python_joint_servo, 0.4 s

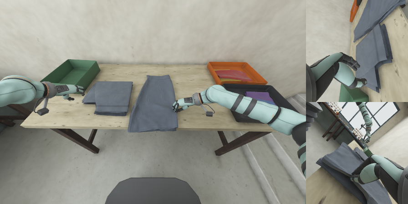R joints 59 63 -59 98 138 -49 -53, 493 -125 850, 4 34 -94, 9 94 34, 0, tips 11 30 105, 15 40 105, 4 39 106. L joints 59 101 -62 112 98 -29 -18, 525 387 933, 36 22 -91, -65 76 -7, 35, tips 13 -15 104, 17 -63 105, 3 -63 105. Torso joints 198. Base. Head 0 40. Camera 170 0 1317, 64 0 -77, 0 -100 0
right.servo_j([1.025, 1.101, -1.031, 1.708, 2.405, -0.857, -0.917])
right.gripper.move(0.000)
right.move_thumb(0.011, 0.030, 0.105)
right.move_index(0.015, 0.040, 0.105)
right.move_middle(0.004, 0.039, 0.106)
left.servo_j([1.037, 1.768, -1.083, 1.950, 1.703, -0.507, -0.315])
left.gripper.move(0.035)
left.move_thumb(0.013, -0.015, 0.104)
left.move_index(0.017, -0.063, 0.105)
left.move_middle(0.003, -0.063, 0.105)
torso.move(0.198)
base.move(0.000, 0.000, 0.000)
head.move(0.000, 0.698)

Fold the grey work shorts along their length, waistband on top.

right.servo_j([1.020, 1.098, -1.046, 1.697, 2.419, -0.842, -0.947])
right.move_thumb(0.014, 0.048, 0.099)
right.move_index(0.016, 0.030, 0.100)
right.move_middle(0.004, 0.034, 0.102)
left.servo_j([1.036, 1.766, -1.083, 1.949, 1.701, -0.507, -0.314])
left.gripper.move(0.036)
